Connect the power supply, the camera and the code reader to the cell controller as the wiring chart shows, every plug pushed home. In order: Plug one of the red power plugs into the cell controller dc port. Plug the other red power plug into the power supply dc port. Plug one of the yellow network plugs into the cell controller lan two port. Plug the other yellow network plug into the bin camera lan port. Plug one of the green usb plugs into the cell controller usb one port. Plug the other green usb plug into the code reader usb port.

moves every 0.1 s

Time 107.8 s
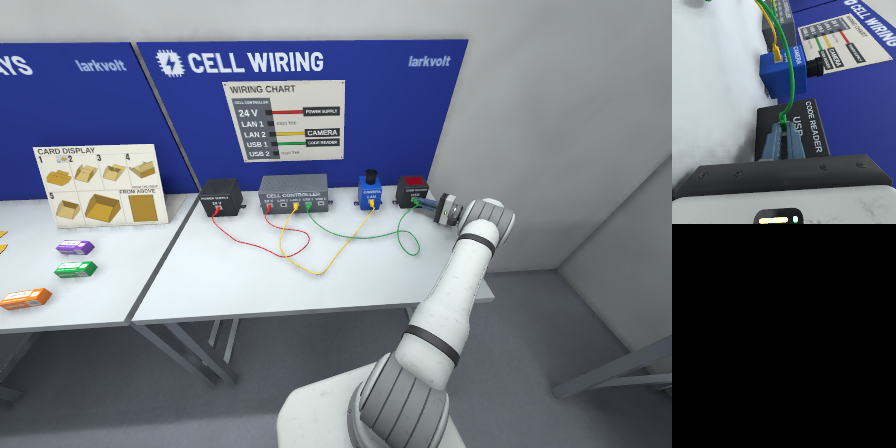C543 R584649448418507557501401513008e586593353 E484543

R499500511505503500500
R498500511504503500500
R498500512504502500500
R498500513504502500500
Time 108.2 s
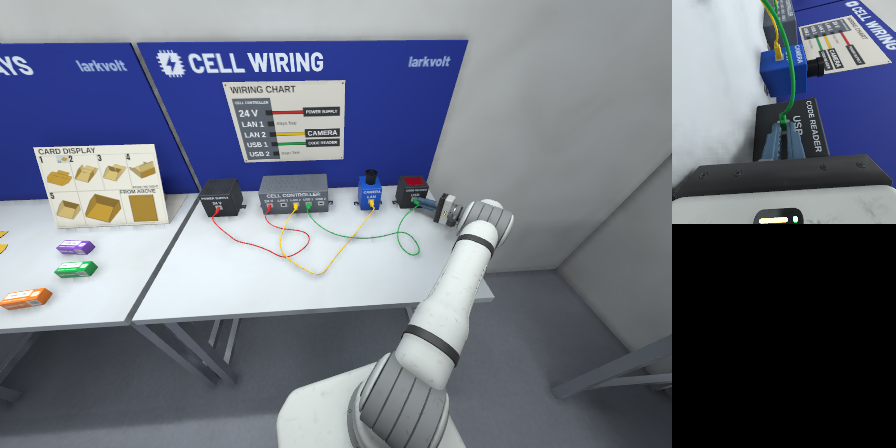C543 R585649449419506558499400510008e586594353 E484543

R497500514
R497500514504502501500
R496500513
R496500513
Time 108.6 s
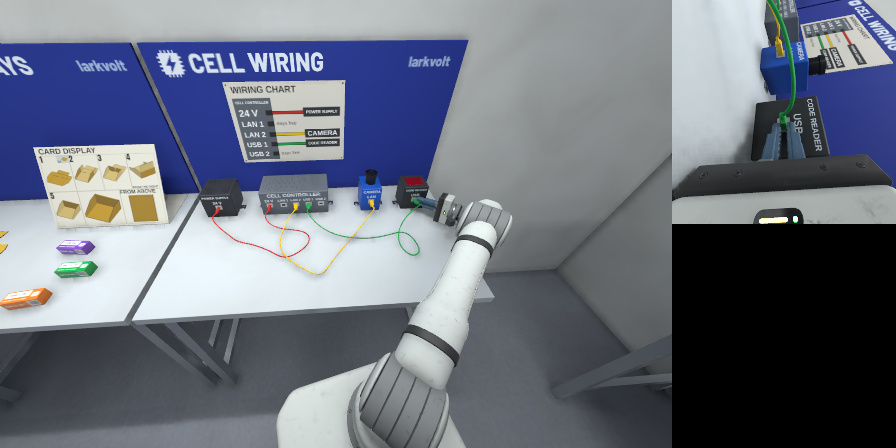C543 R585649450419507559498400508008e586595354 E484543

R496500512
hold
R496500509
R497500506501501502500
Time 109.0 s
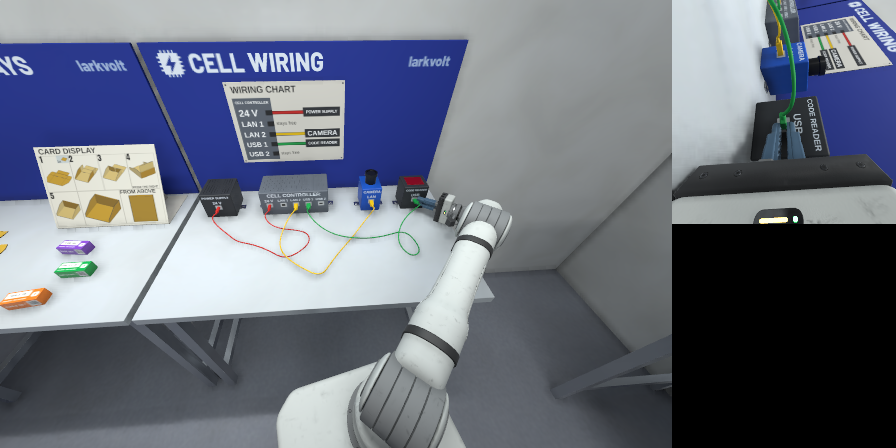C543 R585649450419506559498400507008e586595353 E484543

R497500503501500503500
R497500502
R497500501
hold
hold
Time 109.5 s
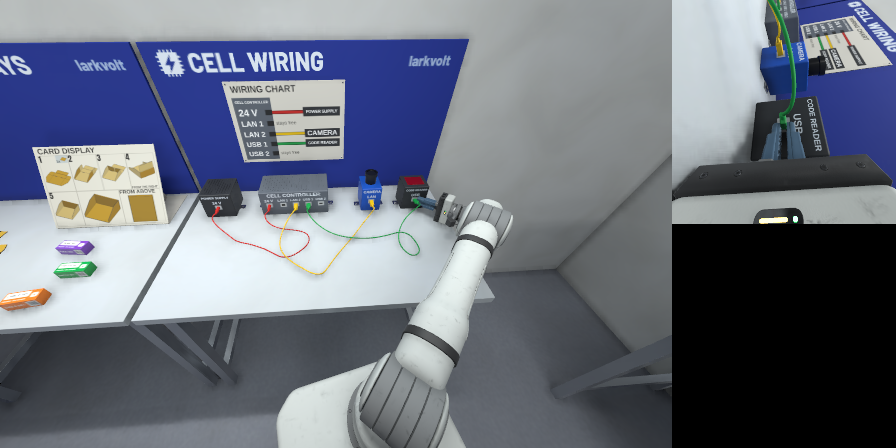C543 R585649450419506559498400507008e586594353 E484543

R497500501500499503510
hold
R497500501501500502500
hold
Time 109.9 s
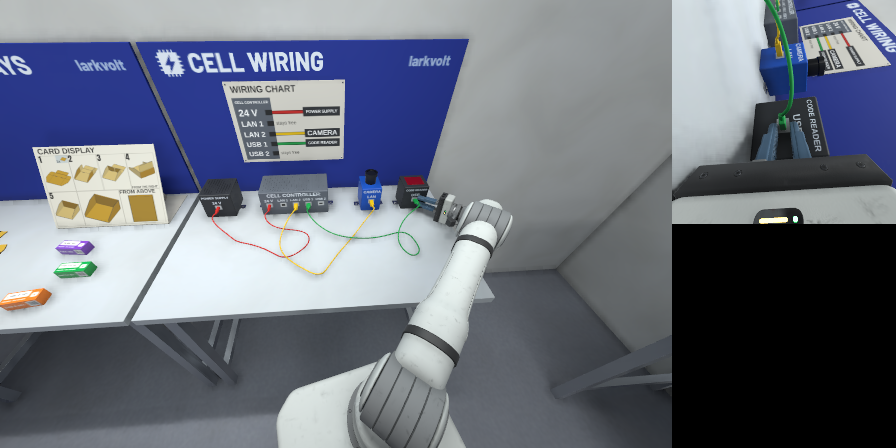C543 R585649450419506559498400507017e586594353 E484543

R499500501500500501503
R506499496
R514496489499500498500
R520483482501500492500
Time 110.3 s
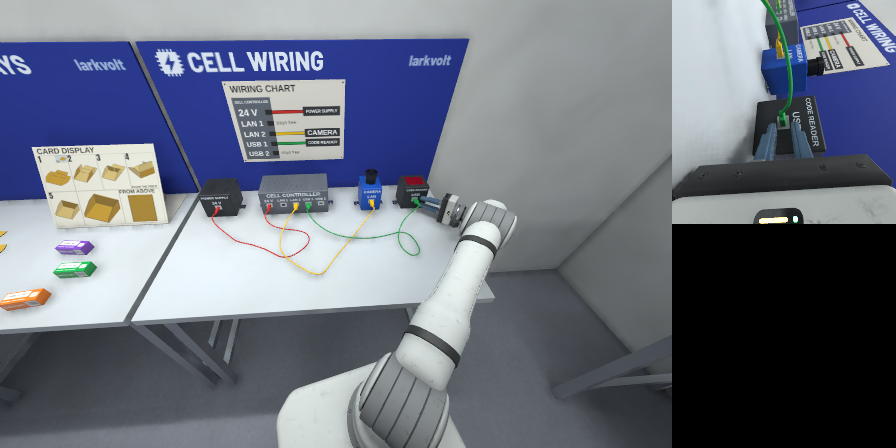C543 R588648447419508558496400508020e587594351 E484543

R520469480503499485503
R513468483504498479500
R505476488503498475500
R496488495503498472500
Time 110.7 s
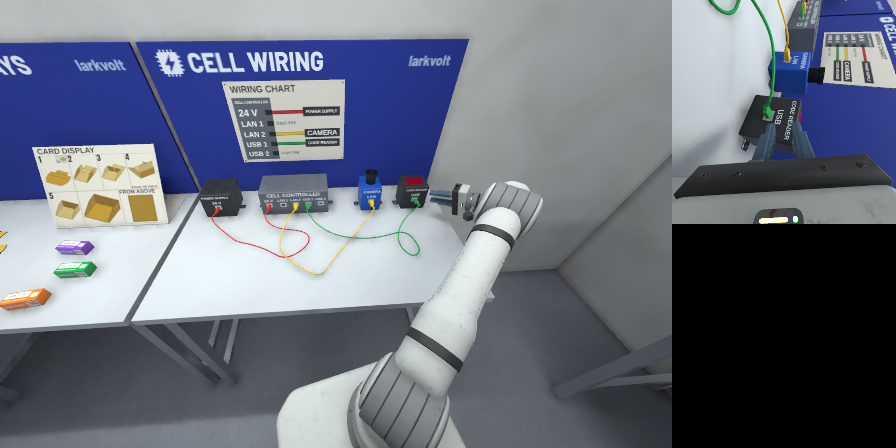C543 R593637441424529558467406503023e587576345 E484543

R492497500503498471503
R491504503503498472500
R491505503503499472500
R490504503503499472500
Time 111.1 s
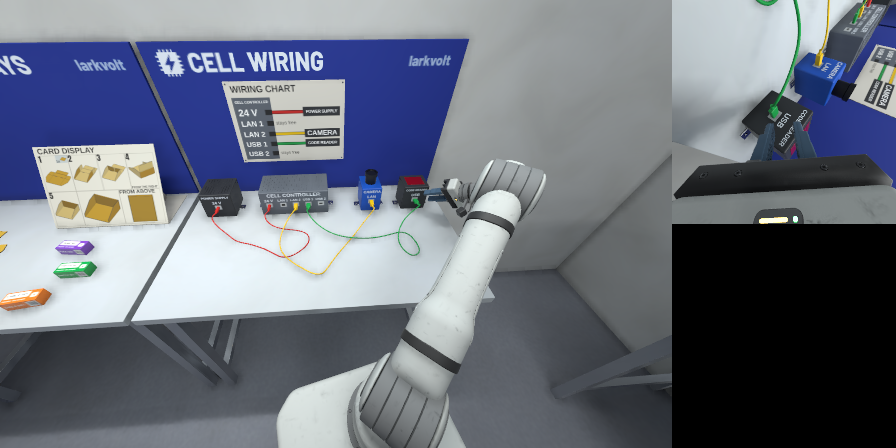C543 R589638442439554558433426497026e578562342 E484543

R491502502503499471503
R492503503502499471500
R493502503503500472500
R493502503503500472500
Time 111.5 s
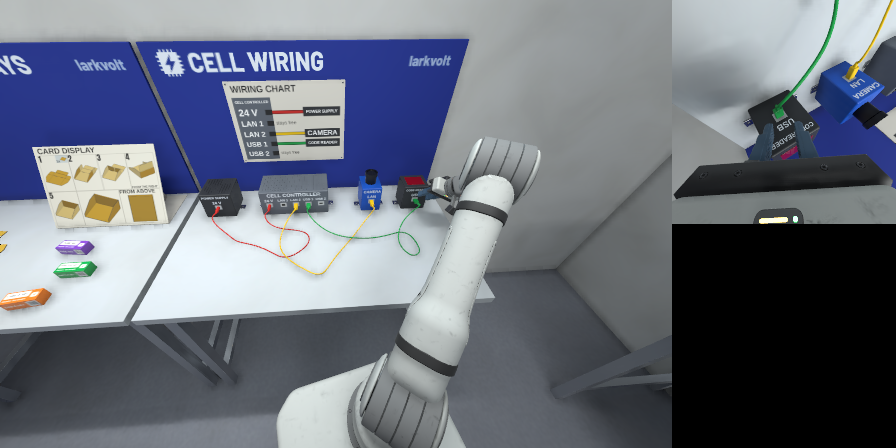C543 R586639443463570561409458494029e568551339 E484543

R493501502503500472503
R493500503502500474500
R494500502502500477500
R496501502502500482500
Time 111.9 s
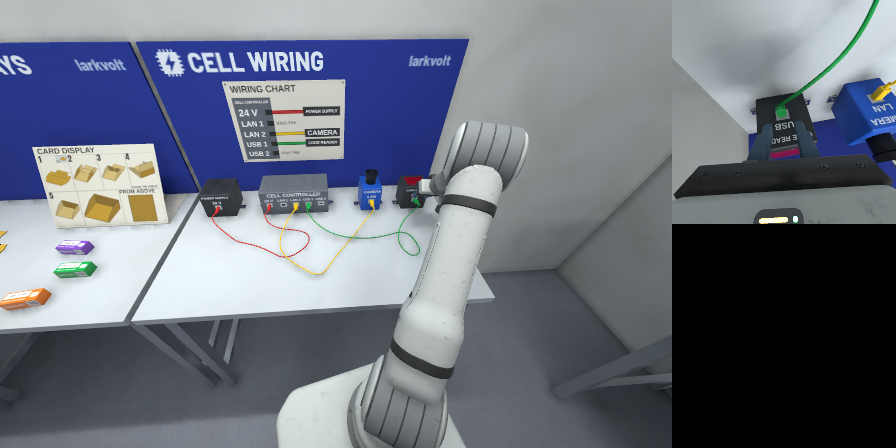C543 R583639444489576564401492493032e558543337 E484543

R497500501501500488500
R499500501500500494500
hold
hold
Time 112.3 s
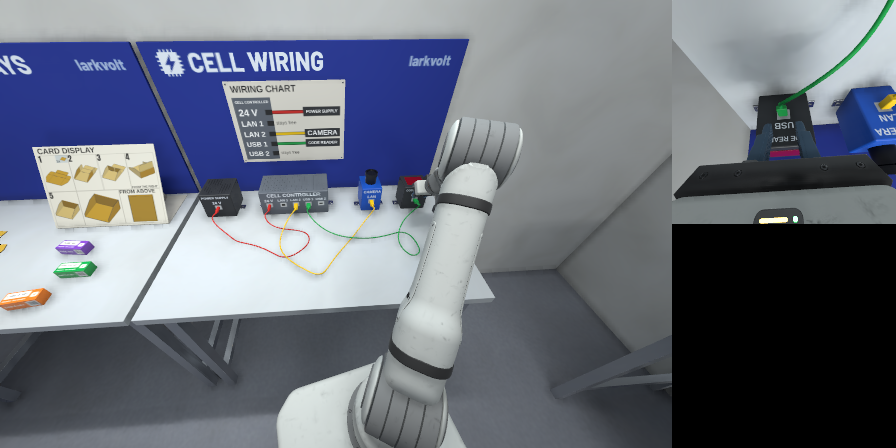C543 R583640445495577564400500493032e555542336 E484543

R499506505
R499512509
R499517511
R500517509
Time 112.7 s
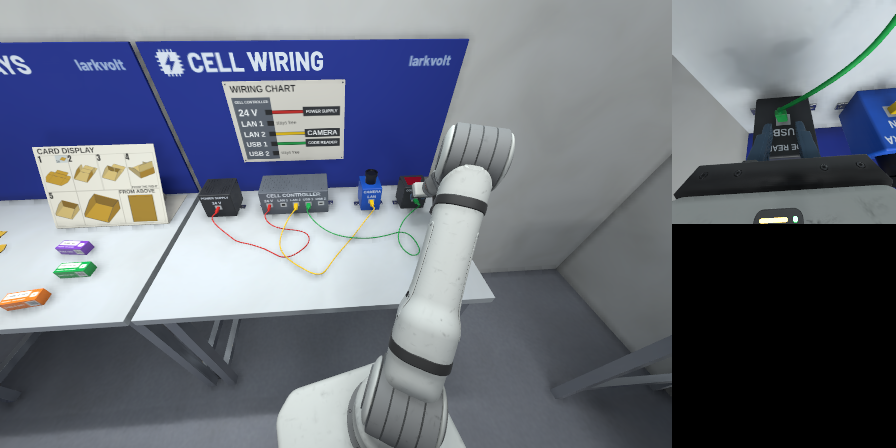C543 R582644448495577564400500493032e556545339 E484543

R500515505
R501513501
R501507500
hold
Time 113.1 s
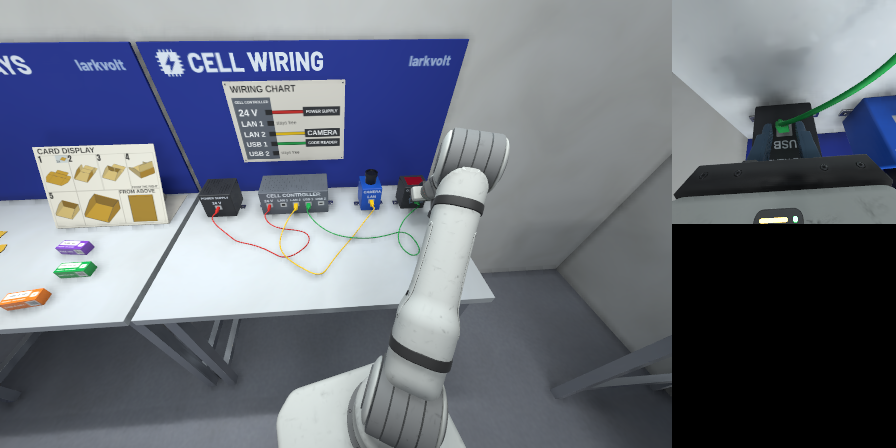C543 R583649449495577564400500493032e556548342 E484543

R500500500
R500500499500501500468
hold
hold
hold
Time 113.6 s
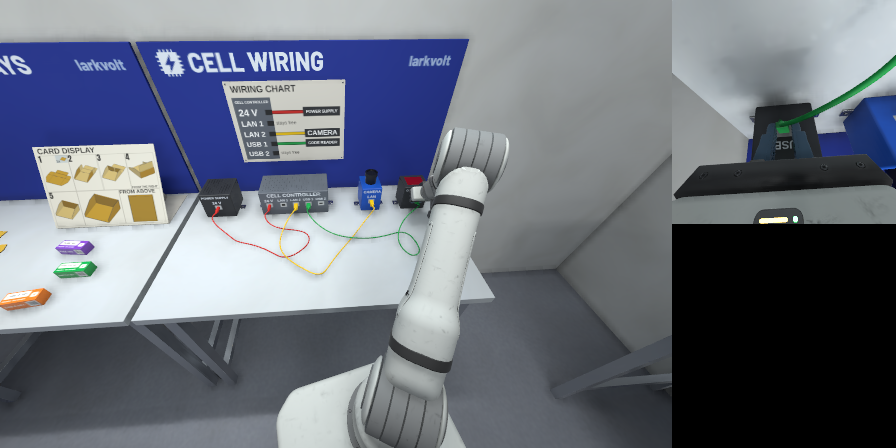C543 R583649449496577564400500494017e556548342 E484543

hold
hold
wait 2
R499500501501500500500
R499500503
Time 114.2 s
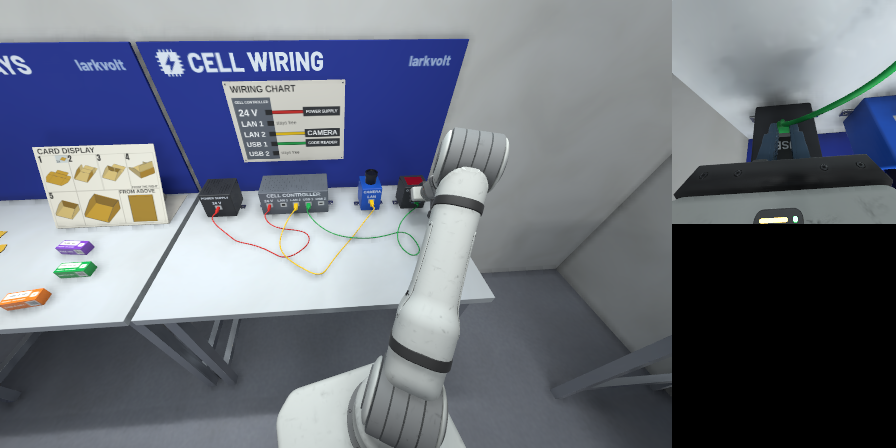C543 R583649449496576564400500494016e556548342 E484543

R499500505501500500500
R499500507501499500500
R499500509
R499500511
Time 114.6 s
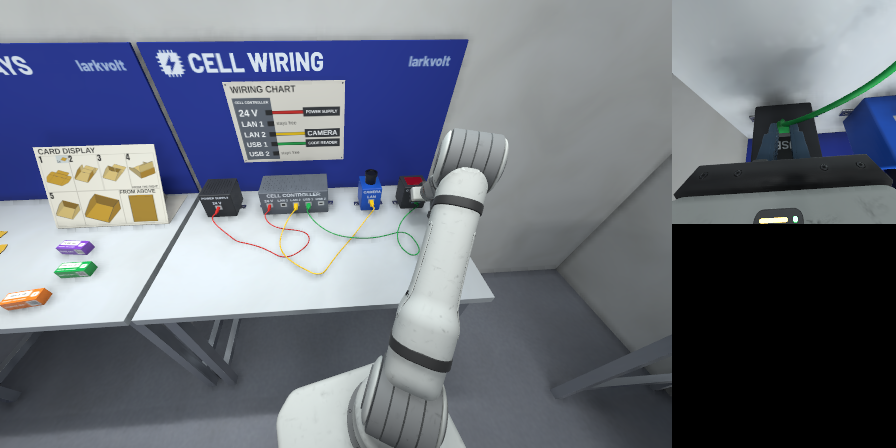C543 R582649450495576564400500493016e556549343 E484543

hold
hold
R499500508
R499500504501500500500
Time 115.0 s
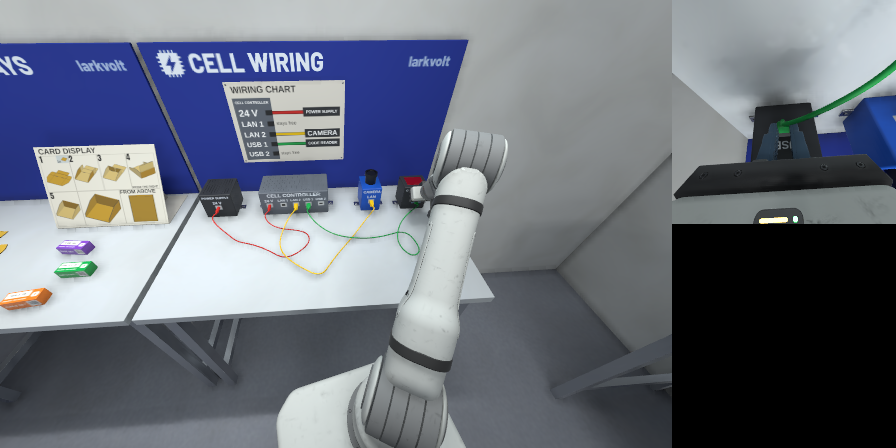C543 R582649450495577564400500493016e556549343 E484543

R499500502
R499500500500500500500
hold
hold
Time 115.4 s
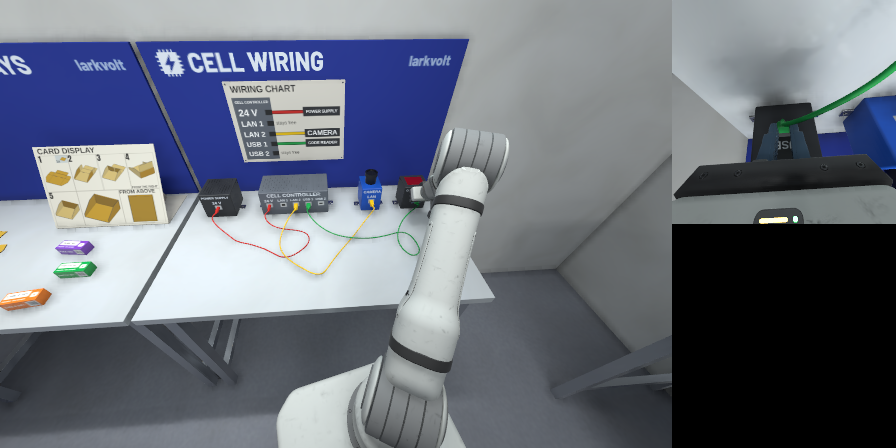C543 R582649449496577564400500493016e556548342 E484543

R499500500500500500510
hold
R500498499500500500507
R500492495
R501483489500500500508
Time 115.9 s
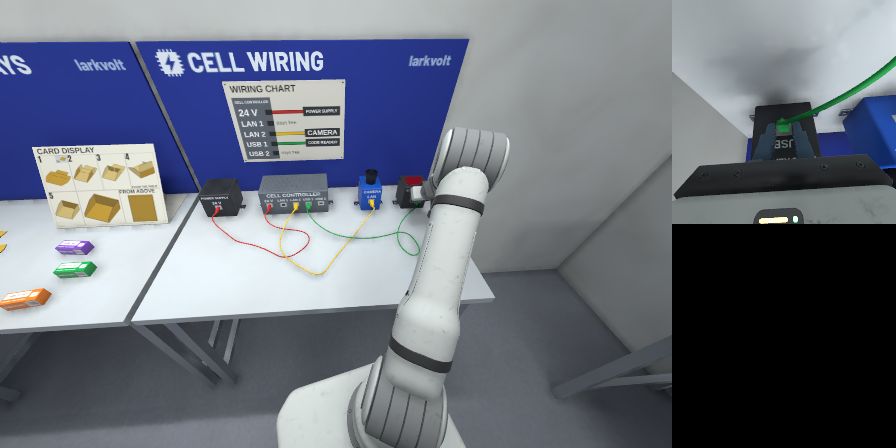C543 R582648448496577564400500493023e556547341 E484543

R501472481
R502464473500500500524
R503460464
R503461458500500500521
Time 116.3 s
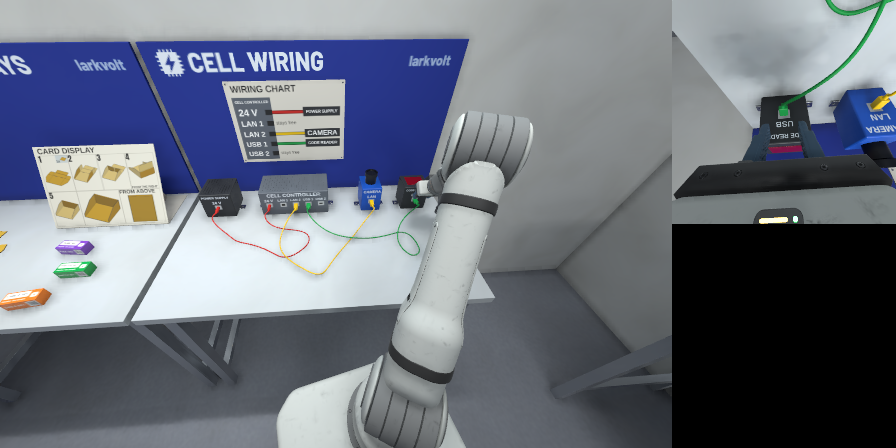C543 R583635438496576564400500493044e554537330 E484543

R503464459
R502469463499500500507
R502477473
R501485482
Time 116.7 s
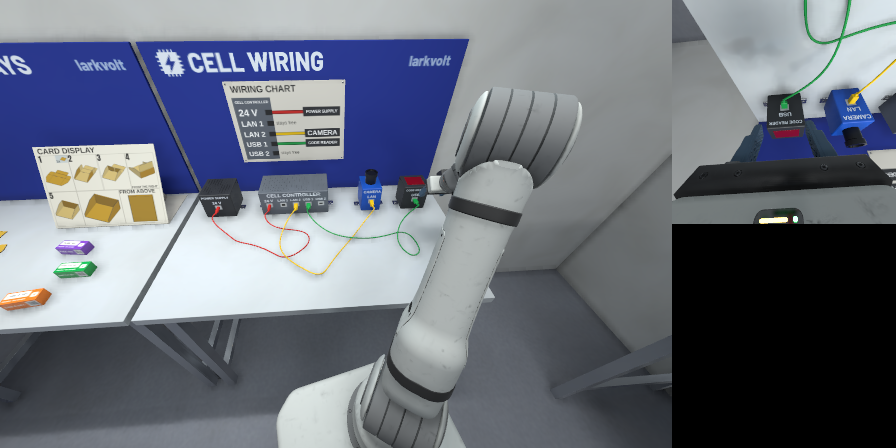C543 R584622423496577564400501493060e550527316 E484543

R500493491500500501500
hold
hold
hold
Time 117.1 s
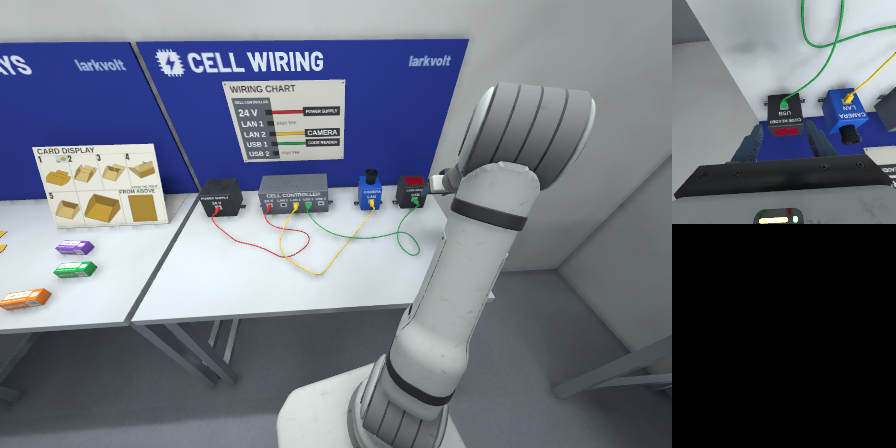C543 R584620421495576564400500493060e549526313 E484543

hold
hold
hold
hold
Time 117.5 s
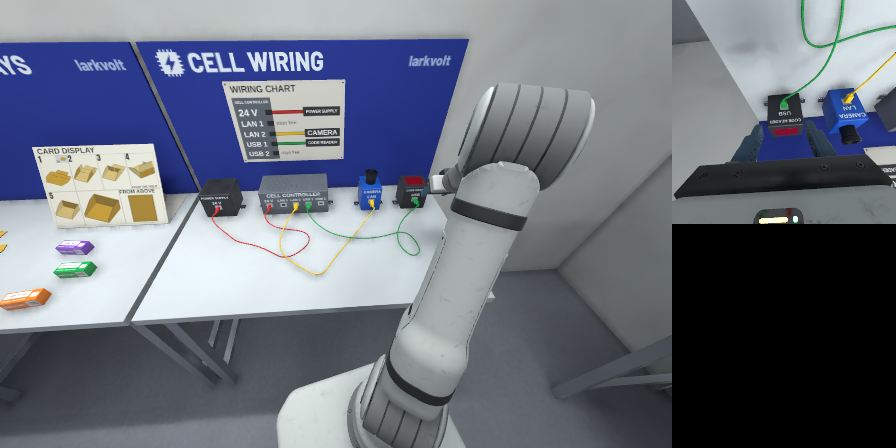C543 R584620421495576564400500493060e550526314 E484543

hold
hold
hold
hold
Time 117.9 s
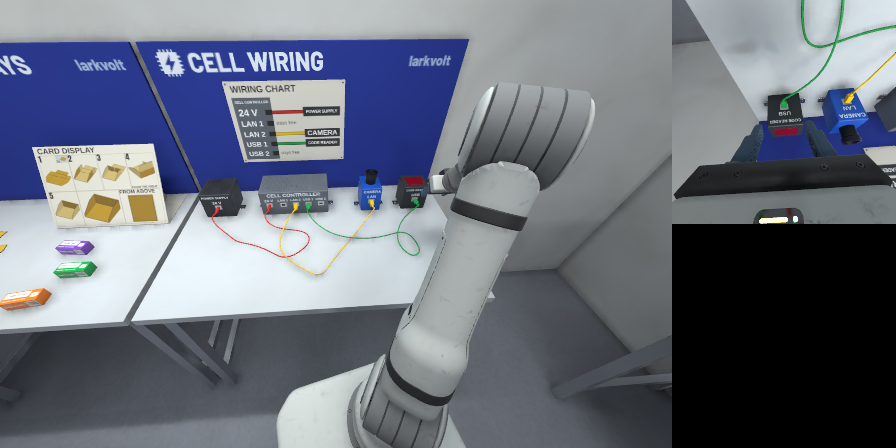C543 R584620421495576564400500493060e550526314 E484543

done
